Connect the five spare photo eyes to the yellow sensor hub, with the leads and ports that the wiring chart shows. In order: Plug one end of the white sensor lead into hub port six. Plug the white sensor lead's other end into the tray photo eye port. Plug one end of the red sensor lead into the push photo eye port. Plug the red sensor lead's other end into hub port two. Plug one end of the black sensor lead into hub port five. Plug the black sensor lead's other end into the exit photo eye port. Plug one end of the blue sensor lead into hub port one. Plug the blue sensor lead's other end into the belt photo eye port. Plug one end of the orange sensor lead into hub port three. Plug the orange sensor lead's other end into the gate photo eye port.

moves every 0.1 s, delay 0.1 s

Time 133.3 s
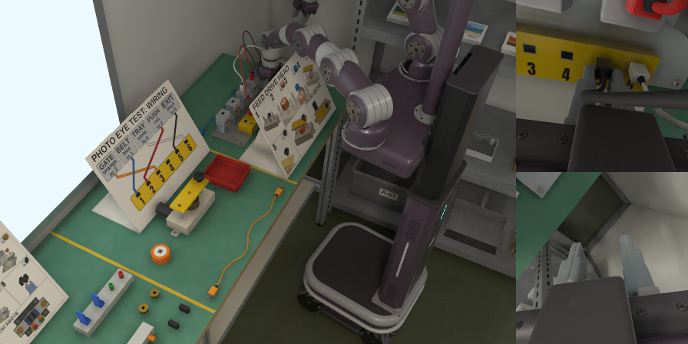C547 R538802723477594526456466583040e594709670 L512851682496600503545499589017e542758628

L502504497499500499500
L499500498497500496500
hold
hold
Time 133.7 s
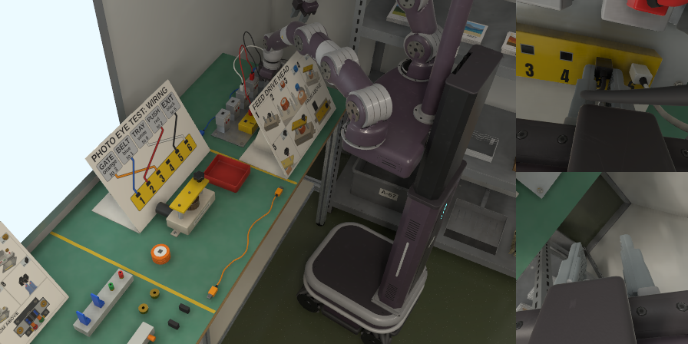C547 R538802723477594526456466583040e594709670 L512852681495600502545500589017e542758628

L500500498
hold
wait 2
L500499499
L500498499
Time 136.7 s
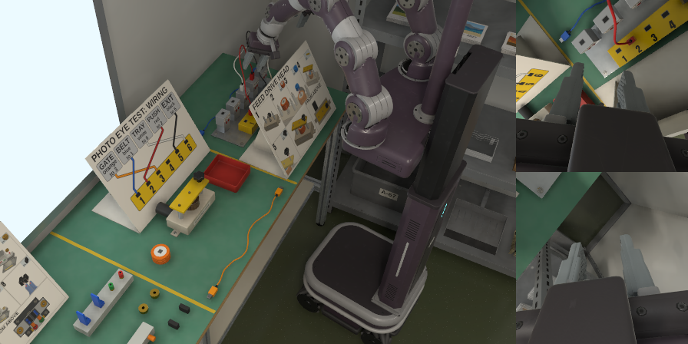C547 R538802723477594526456466583040e594708670 L495801649464593507593535512040e548706601

L484498462487531506500
L486498466488529506500
L488498471490525505500
L491498477492519504500
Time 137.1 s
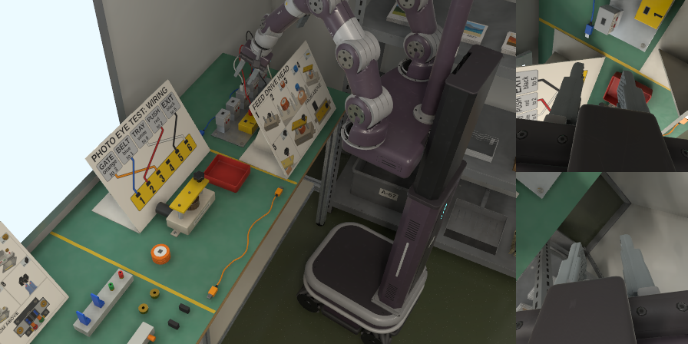C547 R538802723477594526456466583040e594709670 L488800634459591508584541464040e547701593

L494498483495513503500
L496498489496508502500
L498499494498504501500
hold
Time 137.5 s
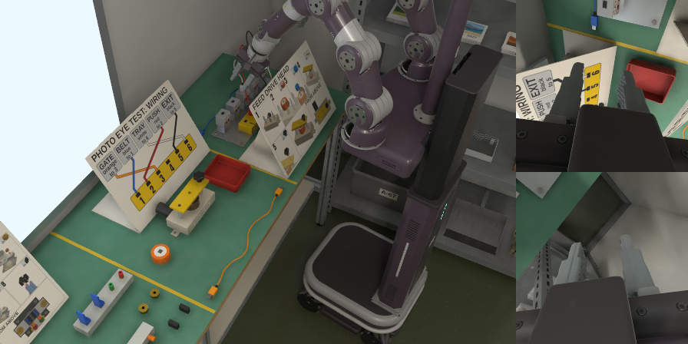C547 R538802723477594526456466583040e594709670 L485800628458590509575540447040e546700589

L501499499
hold
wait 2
B504499503
B515497510
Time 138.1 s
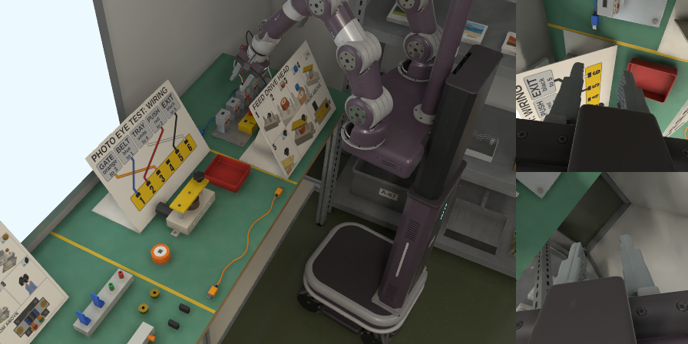C547 R538802723477594526456466583040e594708670 L485800628457590509574541447040e546699589

B529494520
B541491528
B548490533
B548491532
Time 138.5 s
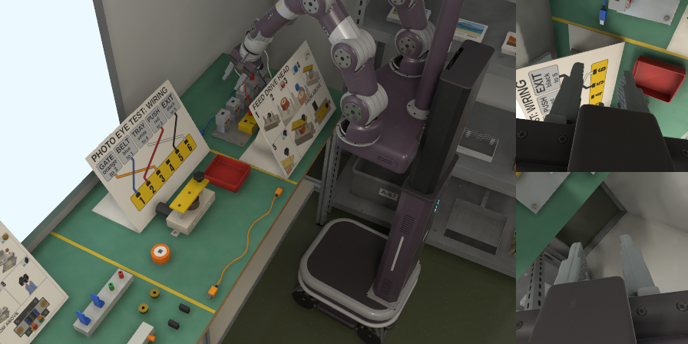C547 R524801726475593525452465581040e583709677 L477799628457590507577541451040e539700593

B540492528
B527494519
B513497509
L506497496500500501500
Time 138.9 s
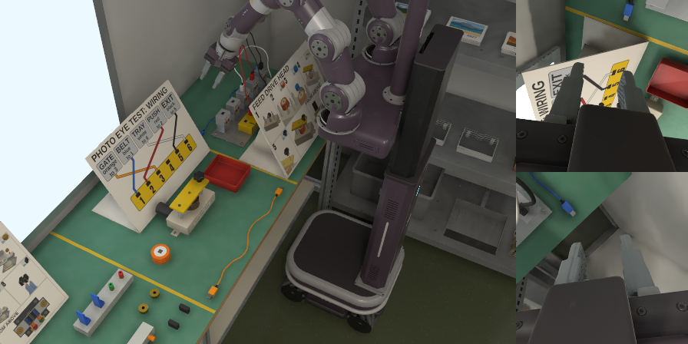C547 R499803732474594523445466577040e564708686 L460800631457590503581540457040e527699599

L504498497
hold
hold
hold
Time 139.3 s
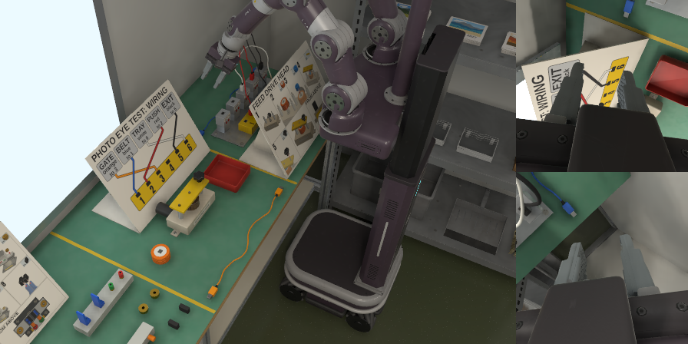C547 R500801730473594523445465576040e563708686 L461799629456590503581541458040e526699599

hold
hold
hold
hold
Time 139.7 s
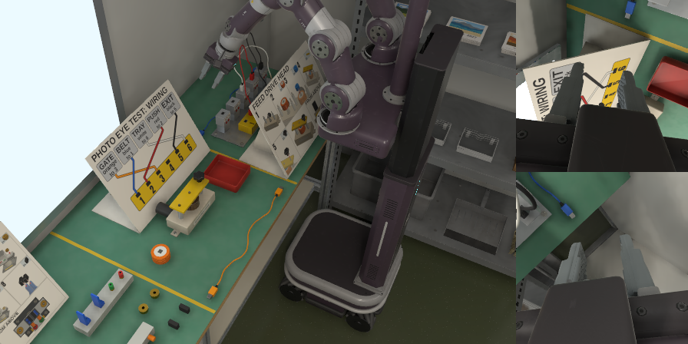C547 R499802731473594523445466576040e563708686 L460800630456590503581541457040e526699599

hold
R500512499499497498500 L497510501499500497500
R500526498498494495500 L495522503497500494500
R499541498497490492500 L491535505495500492500
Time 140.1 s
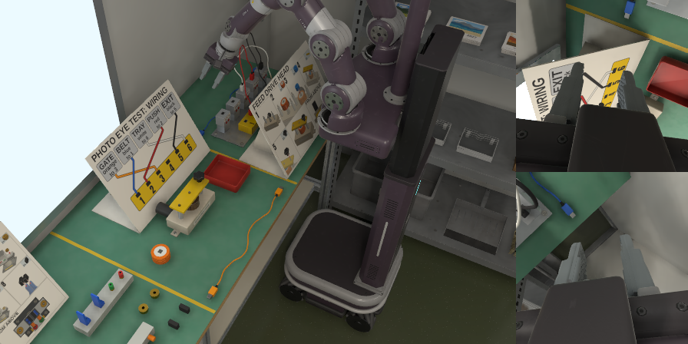C547 R500803731474594522444467576040e562710687 L460801630458591502581539457040e525701600

R499552498497488490500 L488544507495500490500
R499559498496486489500 L486551507494500487500
R500562497496485489500 L486554507493500486500
R501559497496486490500 L487553507494501488500
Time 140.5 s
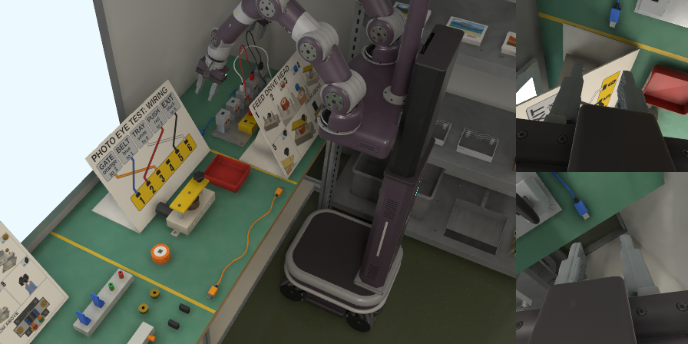C547 R499825730485598513428480566040e553724693 L455819633472596495586522455040e512715608

R501554497497487490500 L490549506495501490500
R501545497497489492500 L493543504496500492500
R501536498498491494500 L495538503497500495500
R501524499499494496500 L497533501499500497500
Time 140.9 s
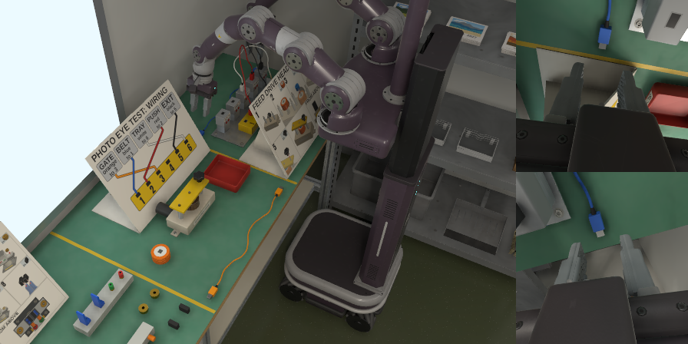C547 R499848729498600506414495552040e544745698 L450841636489598486588503453040e500738615

R501516498499496497500 L499528500500500499500
R501507498 L500521499
L500514500
L500506500
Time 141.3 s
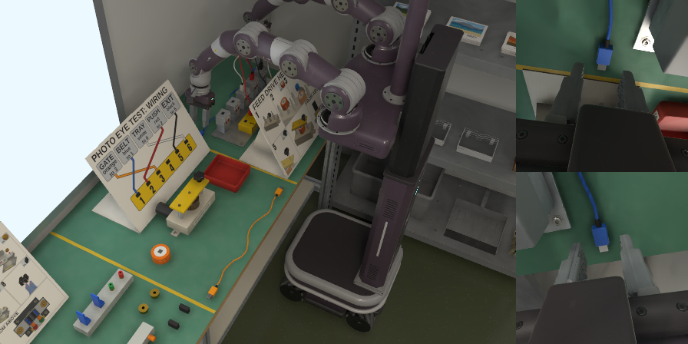C547 R499856729503600504411501546040e542754699 L449853636492598484588500453040e498751616

hold
L501499499
hold
R500500500500500500492 L501500499500500500492
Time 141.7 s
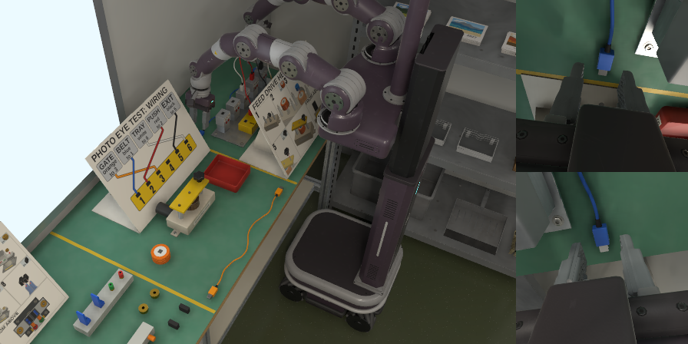C547 R499856729503600504411500546040e542753699 L449855637492598485588500453040e497753617

R501507500 L501506498
R502513499501499500500 L502513497
R502515499 L502516497
R501513499 L502513497
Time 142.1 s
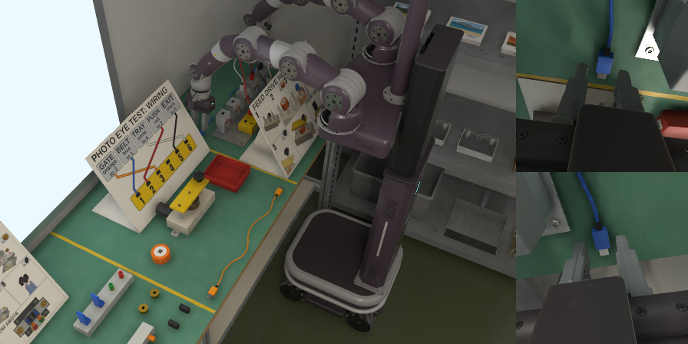C547 R499859729503600504411501545032e542756699 L449858636492598485588500453032e497755617

R501511499 L502511498
R501508500 L501509499
R501505500 L501505499
R501501499
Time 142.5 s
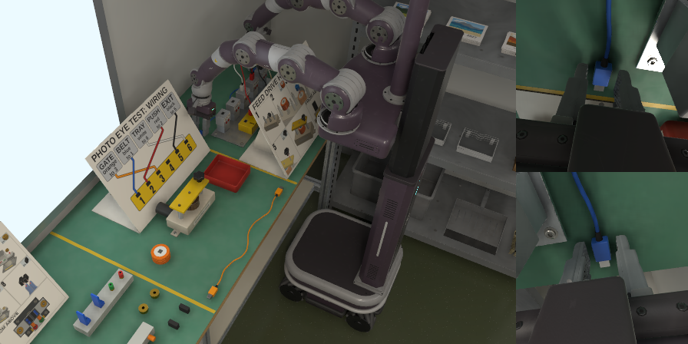C547 R499864729503600505411500545032e542761699 L449864636492598485588500453032e497760617

hold
R501498499500499501468 L501499499500500500468
hold
R501499499500500500500 L500498499
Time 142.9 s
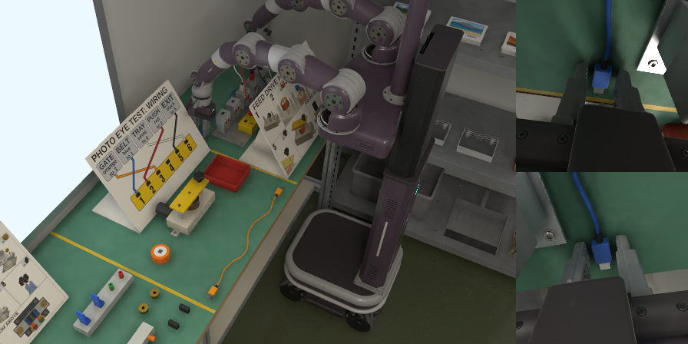C547 R499865729502600505410500545031e542761699 L449864635492598485588500453030e497760617

R501499499
hold
hold
R498488503 L499489503
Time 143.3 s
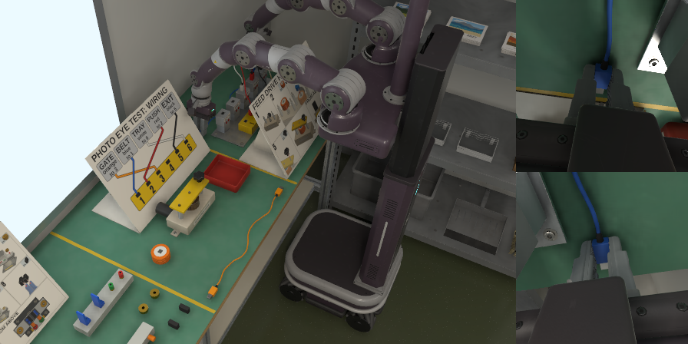C547 R499865729502600505410500545017e542761699 L449864635492598485588500453017e497760617

R494476508501500501500 L495477508501500502500
R486465514502500504500 L487465514502500504500
R480459517503500506500 L480459518503500506500
R478451518504500508500 L478452519504500507500
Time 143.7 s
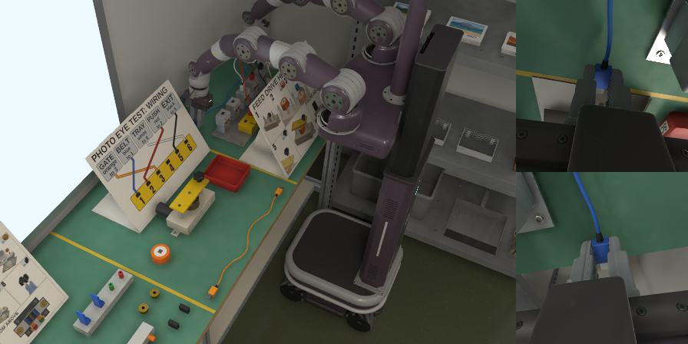C547 R494854734498600507411495544017e542756700 L445853640488598487588504453017e497755617

R480445516505500509500 L480446516505500508500
R487440510505500508500 L487440510505500509500
R494438504504500507500 L494439504504500508500
R497437501503500507500 L497438501503500507500
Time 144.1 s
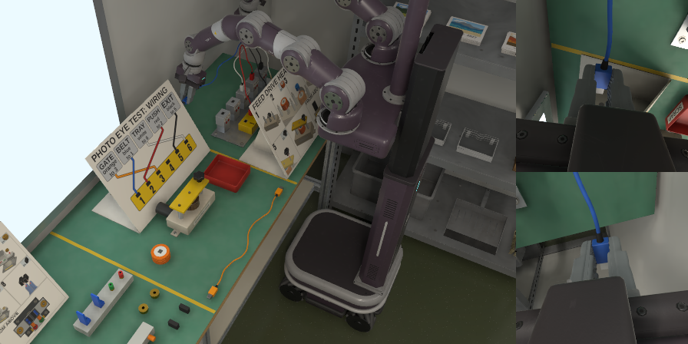C547 R487831739486598514412482544017e545742699 L437830646476597493587518454017e500741616

R497437501503500507500 L497437501503500507500
R497437501504500506500 L497437501503499506500
R499437500504500506500 L498438500503499506500
R505439496503500506500 L505439496503500506500
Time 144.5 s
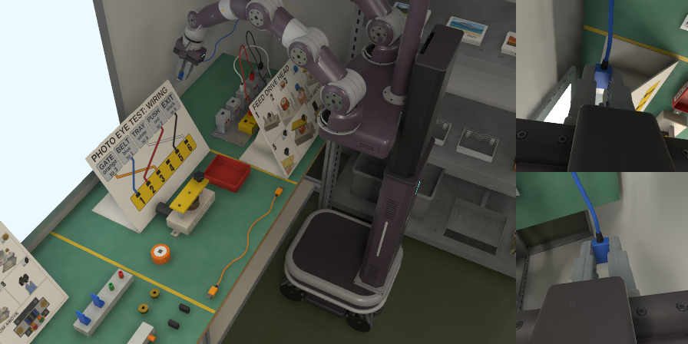C547 R485805740476595519414470542017e551724695 L436804647466594498585529456017e507723612

R515442492502500504500 L515442491502500504500
R529451484 L530451484
R541463478499500499500 L541463479
R546477475498500497500 L546477476499500497500
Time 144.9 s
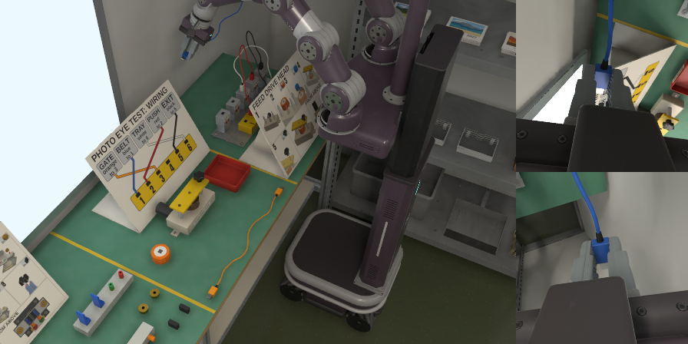C547 R494783736471593522416464541017e563707688 L444782643461592501583536456017e518706605

R545487476498500496500 L545488476498500496500
R538496479498500496500 L538496479498500496500
R530500483498500497500 L530500484498500496500
R522501488498500497500 L522501488
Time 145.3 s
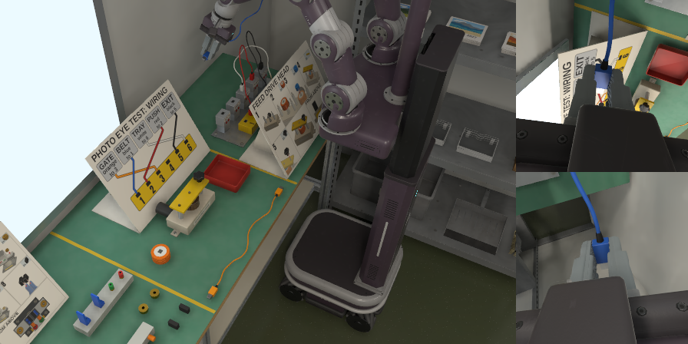C547 R511778727474595520415468542017e576696679 L462777633464593500584532456017e531695597

R515500492 L515501492
R508500496 L509500495499500499500
hold
R501500499 L501500499
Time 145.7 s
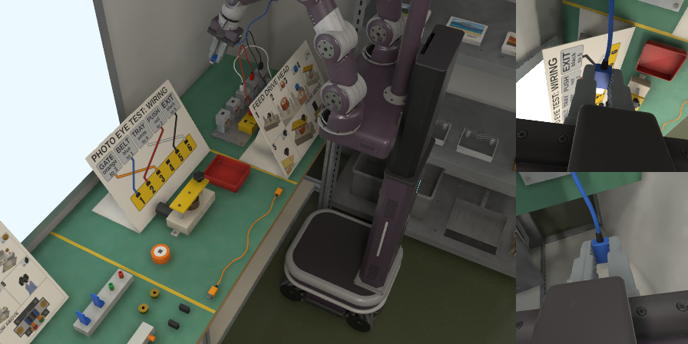C547 R516778724476595519415470542017e580694676 L467777631466594498584530455017e535692594

hold
hold
hold
B500502500
B499507500
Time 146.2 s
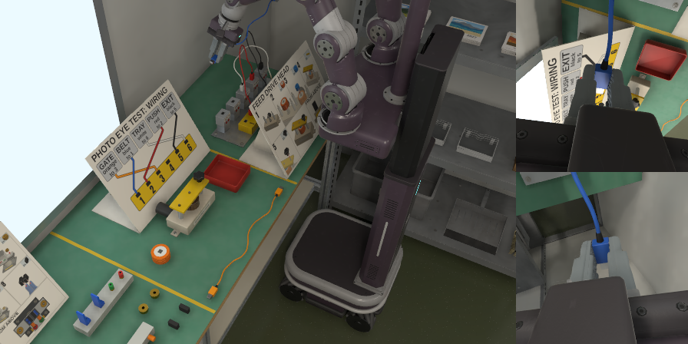C547 R516778724476595518414470543017e580694676 L467777631466594498584529455017e535692594

B497515500
B495523500
B493531501
B491538501
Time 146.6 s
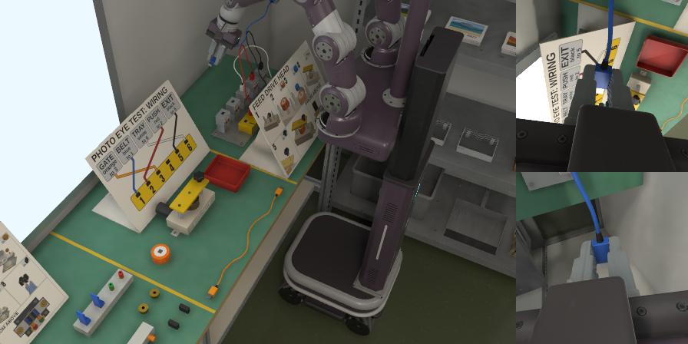C547 R515779720476595518415470543017e579694671 L465777626466594498584529455017e534692589

B490546500
B489551500
B487557501
B486561501
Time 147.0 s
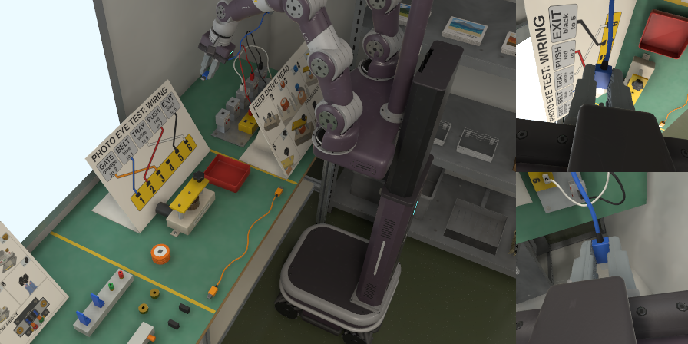C547 R510778700476595518414470542017e574694652 L460777607466594498584530455017e529692570

B486565501
B485568501
B485570501
B485571500
